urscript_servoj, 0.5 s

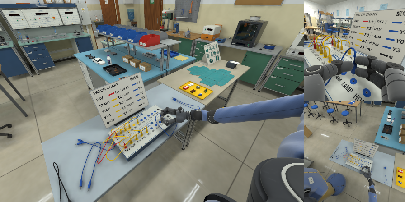R joints 72 79 -115 108 18 29 153, 691 -345 107, 50 85 -18, 86 -50 3, 3, tips 0 -14 159, 15 11 160, -15 13 161. Torso joints 723. Base. Head -23 38. Camera 134 -43 751, 72 -30 -62, -39 -92 0
servoj([1.2561, 1.3709, -2.0022, 1.8895, 0.3102, 0.5079, 2.6732])
rq_move(250)
set_thumb([0.000, -0.014, 0.159])
set_index([0.015, 0.011, 0.160])
set_middle([-0.015, 0.013, 0.161])
set_torso([0.723])
set_base([0.000, 0.000, 0.0000])
set_head([-0.4013, 0.6647])

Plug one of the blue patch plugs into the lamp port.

servoj([1.2528, 1.3696, -2.0017, 1.8906, 0.3165, 0.4996, 2.6697])
rq_move(255)
set_thumb([0.000, 0.000, 0.150])
set_index([0.015, 0.001, 0.154])
set_middle([-0.015, -0.001, 0.153])
set_head([-0.4035, 0.6647])
